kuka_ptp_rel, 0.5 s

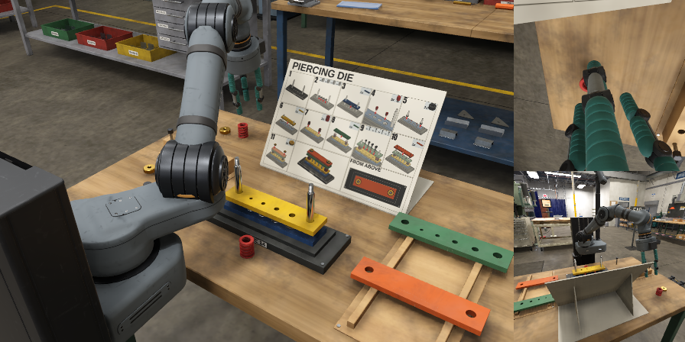R joints 25 -52 43 60 -21 70 55, 696 174 142, 29 11 -95, -68 -68 -28, 50. Torso joints 760. Base. Camera -294 -560 686, 69 50 -53, 57 -82 -3

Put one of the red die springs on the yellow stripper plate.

PTP_REL {A1 -12.99, A2 12.34, A3 10.69, A4 -13.34, A5 -1.34, A6 3.26, A7 21.51}
